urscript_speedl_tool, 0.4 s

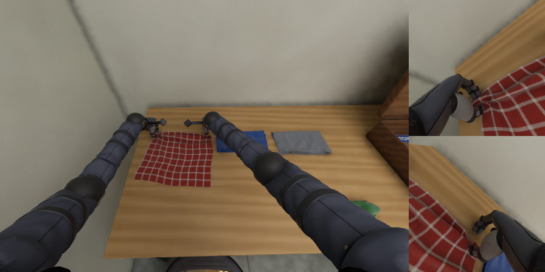R 9 666 580, 0 100 0, -8 0 100, 31, tips 15 23 124, 23 68 126, 6 69 125, -10 40 66, -22 39 59. L -261 666 577, 0 100 0, 4 0 -100, 18, tips 15 -32 124, 23 -65 124, 6 -65 124, -10 -40 65, -22 -39 59. Base. Head 0 50. Camera 681, 0 77 64, 100 0 0

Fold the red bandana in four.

speedl(in_tool([0.000, 0.019, 0.001, 0.00, 0.00, 0.00]), a=5) # right
rq_move(123) # right
set_thumb([0.003, -0.003, 0.000]) # right
set_index([0.000, 0.000, 0.000]) # right
set_middle([0.000, 0.000, 0.000]) # right
set_ring([0.000, 0.000, 0.000]) # right
set_little([0.000, 0.000, 0.000]) # right
speedl(in_tool([0.001, -0.018, 0.002, 0.00, 0.00, 0.00]), a=5) # left
rq_move(140) # left
set_thumb([-0.002, 0.039, 0.004]) # left
set_index([-0.001, -0.024, 0.004]) # left
set_middle([0.000, -0.024, 0.004]) # left
set_ring([0.000, 0.000, 0.003]) # left
set_little([0.000, 0.000, 0.004]) # left
set_base([0.000, 0.000, 0.000])
set_head([0.00, 0.00])
